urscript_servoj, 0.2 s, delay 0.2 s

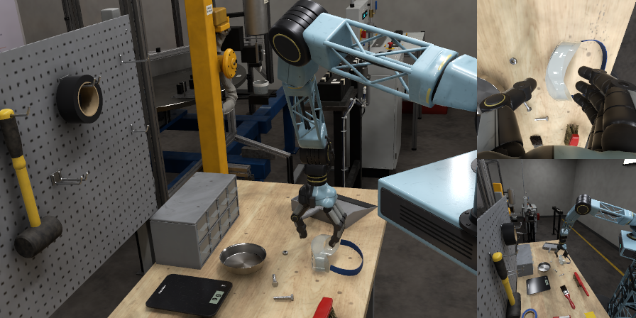R joints -25 72 -29 96 64 31 92, 710 27 1002, -1 0 -100, -74 -68 1, 75, tips 0 -50 176, 30 48 178, 0 48 178, -30 48 178. Torso joints 906. Camera -595 848 1883, 85 -37 -37, -43 -90 -8
servoj([-0.4280, 1.2543, -0.5101, 1.6795, 1.1129, 0.5479, 1.6000])
rq_move(129)
set_thumb([0.000, -0.050, 0.176])
set_index([0.030, 0.048, 0.178])
set_middle([0.000, 0.048, 0.178])
set_ring([-0.030, 0.048, 0.178])
set_torso([0.906])

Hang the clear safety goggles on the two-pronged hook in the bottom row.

servoj([-0.4139, 1.3016, -0.4893, 1.6481, 1.1496, 0.5199, 1.5749])
rq_move(150)
set_thumb([0.000, -0.044, 0.176])
set_index([0.030, 0.041, 0.178])
set_middle([0.000, 0.041, 0.178])
set_ring([-0.030, 0.041, 0.178])
